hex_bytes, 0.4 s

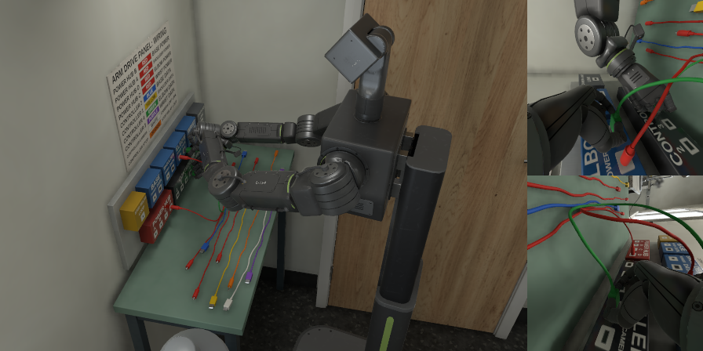R -249 1050 1405, -68 73 12, -19 -2 -98, 6, tips 15 25 91, 15 50 92, 5 38 53, -9 36 47, -18 36 43. L -252 929 1379, -63 77 14, -23 -1 -97, 5, tips 15 -26 91, 15 -51 92, 5 -38 53, -9 -36 47, -19 -35 42. Base. Camera 1975, 0 60 80, 100 0 0

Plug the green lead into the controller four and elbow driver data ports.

7BD7FB82D8136DC809FFF80F8467BC8127C37C08008008008008008008008008007E97FF81880267981BFFF80E7CB7CD8108397CD8008008008057F17F87FD80080E800800800
